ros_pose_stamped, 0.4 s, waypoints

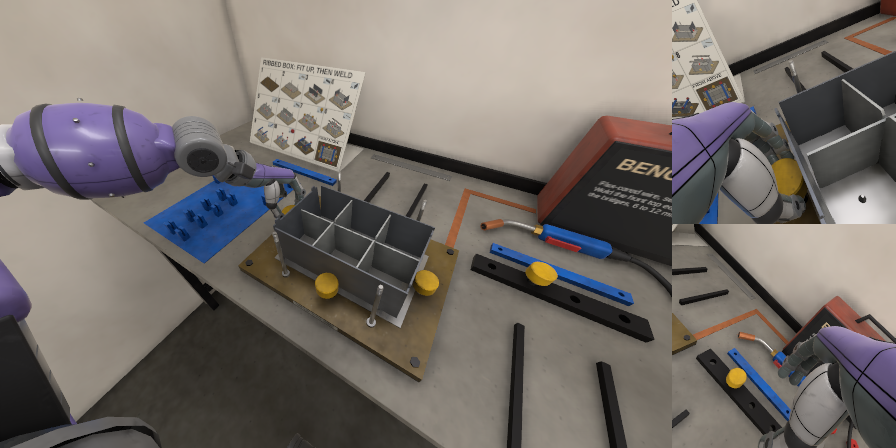R 491 -250 255, -1 0 -100, 96 29 -1, 63, tips 15 7 124, 23 86 126, 6 86 125, -10 40 66. L 449 328 80, -1 -26 -97, -100 0 1, 35, tips 16 -21 124, 24 -70 125, 6 -72 125, -10 -43 56. Base. Camera 172 42 433, 60 36 -71, 52 -85 0
right_pose: {position: {x: 0.4910, y: -0.2496, z: 0.2550}, orientation: {x: -0.595, y: -0.804, z: 0.003, w: 0.001}}
right_gripper: {position: 0.0635}
right_thumb: {thumb_x: 0.0147, thumb_y: 0.0074, thumb_z: 0.1243}
right_index: {index_x: 0.0235, index_y: 0.0855, index_z: 0.1256}
right_middle: {middle_x: 0.0060, middle_y: 0.0862, middle_z: 0.1255}
right_ring: {ring_x: -0.0100, ring_y: 0.0401, ring_z: 0.0656}
left_pose: {position: {x: 0.4491, y: 0.3283, z: 0.0796}, orientation: {x: 0.702, y: -0.701, z: 0.088, w: 0.094}}
left_gripper: {position: 0.0353}
left_thumb: {thumb_x: 0.0156, thumb_y: -0.0207, thumb_z: 0.1241}
left_index: {index_x: 0.0238, index_y: -0.0704, index_z: 0.1255}
left_middle: {middle_x: 0.0064, middle_y: -0.0715, middle_z: 0.1249}
left_ring: {ring_x: -0.0101, ring_y: -0.0428, ring_z: 0.0562}
base: {forward: 0.0000, left: 0.0000, turn_left: 0.000}

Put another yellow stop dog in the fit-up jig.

right_pose: {position: {x: 0.4910, y: -0.2497, z: 0.2550}, orientation: {x: -0.595, y: -0.804, z: 0.003, w: 0.001}}
right_gripper: {position: 0.0633}
right_thumb: {thumb_x: 0.0147, thumb_y: 0.0075, thumb_z: 0.1243}
right_index: {index_x: 0.0235, index_y: 0.0857, index_z: 0.1256}
right_middle: {middle_x: 0.0060, middle_y: 0.0864, middle_z: 0.1255}
right_ring: {ring_x: -0.0105, ring_y: 0.0398, ring_z: 0.0655}
left_pose: {position: {x: 0.4498, y: 0.3246, z: 0.0810}, orientation: {x: 0.701, y: -0.701, z: 0.092, w: 0.095}}
left_gripper: {position: 0.0206}
left_thumb: {thumb_x: 0.0175, thumb_y: -0.0456, thumb_z: 0.1172}
left_index: {index_x: 0.0222, index_y: -0.0570, index_z: 0.1221}
left_middle: {middle_x: 0.0062, middle_y: -0.0591, middle_z: 0.1208}
base: {forward: -0.0001, left: 0.0001, turn_left: 0.000}
